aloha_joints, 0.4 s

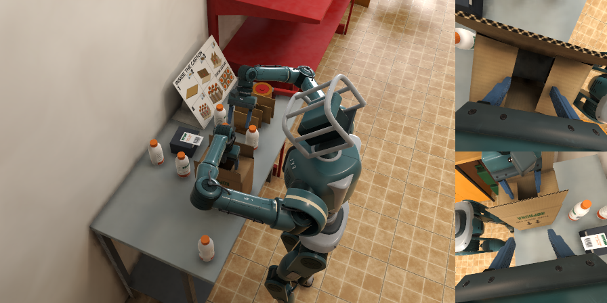R joints 76 57 -56 110 113 -87 -39, 411 -161 1171, -5 57 -82, 100 7 -1, 66. L joints 110 19 -103 104 -73 75 -5, 398 5 1098, 0 -9 -100, -100 -7 0, 79. Torso joints 483. Base. Camera -14 929 2432, 25 -58 -78, -92 -39 -1
[1.913, 0.337, -1.801, 1.818, -1.271, 1.302, -0.083, 0.72, 1.322, 0.991, -0.977, 1.913, 1.979, -1.520, -0.683, 0.60, 0.483, 0.000, 0.000, 0.000]

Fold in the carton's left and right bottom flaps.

[1.890, 0.334, -1.819, 1.820, -1.298, 1.279, -0.078, 0.77, 1.322, 0.990, -0.977, 1.911, 1.979, -1.520, -0.685, 0.60, 0.483, 0.000, 0.000, 0.000]
